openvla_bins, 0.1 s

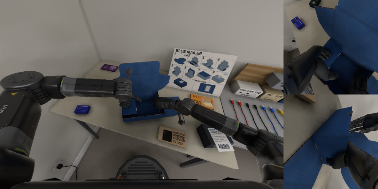R 114 53 702, -9 -19 98, -99 12 -7, 0, tips 16 37 124, 26 50 125, 4 50 123, -12 48 122, -27 48 109. L -45 37 602, 57 34 75, 81 -5 -59, 62, tips 15 -8 124, 21 -85 125, 4 -86 125, -12 -84 121, -27 -89 109. Base. Head 0 49. Camera 1409, 0 -65 -76

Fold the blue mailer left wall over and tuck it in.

128 127 127 123 129 128 0 128 128 128 128 128 128 128 128 128 128 128 128 128 128 128 128 129 129 128 131 131 165 128 128 128 128 128 128 128 128 128 128 128 128 128 128 128 128 128 128 128 128
